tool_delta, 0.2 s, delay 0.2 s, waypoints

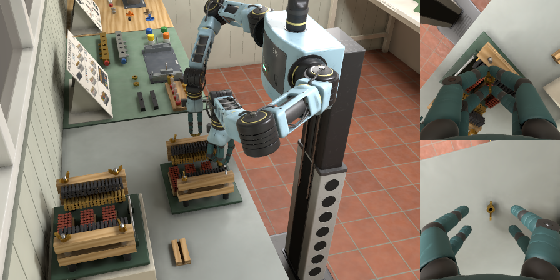R -70 1054 1551, 0 100 0, 4 0 -100, 63, tips 19 -40 131, 19 40 131, -19 40 131, -19 -40 131. L 26 935 1174, 0 100 0, -52 0 -85, 0, tips 19 5 131, 19 -9 131, -19 -6 130, -19 8 130. Base. Camera 1115, -1 59 81, 100 1 0

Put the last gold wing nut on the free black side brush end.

R500500500500500500501t500500500i500501500m500500500r500499500 L502501500t500478487i500533478m500531478r500470479 B500500500
